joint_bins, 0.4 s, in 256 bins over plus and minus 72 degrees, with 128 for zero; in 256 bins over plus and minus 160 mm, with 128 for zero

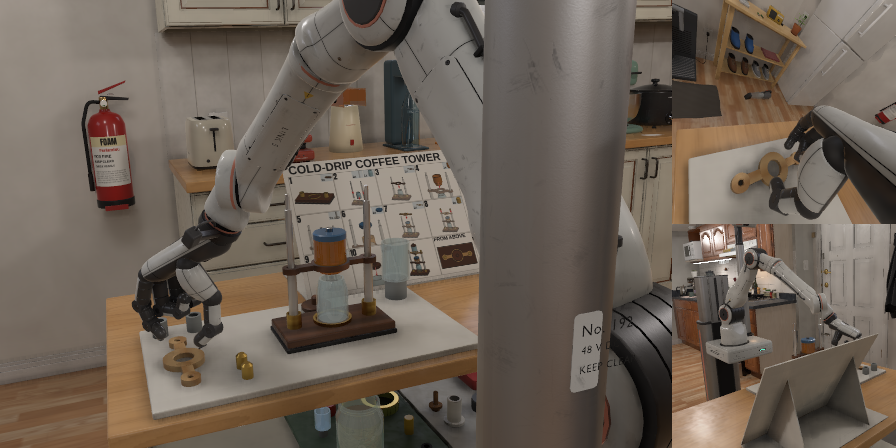R joints -16 31 96 35 30 -72, 684 262 54, 0 0 -100, 70 71 0, 36, tips 22 26 165, 22 106 166, 9 62 105, -14 57 94, -30 56 84. Torso joints 479. Camera -254 313 466, 92 -31 -25, -33 -94 -4

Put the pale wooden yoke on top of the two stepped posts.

128 132 129 137 124 120 68 128 128 128 128 128 128 128 128 128 128 128 128 128 128 128 128
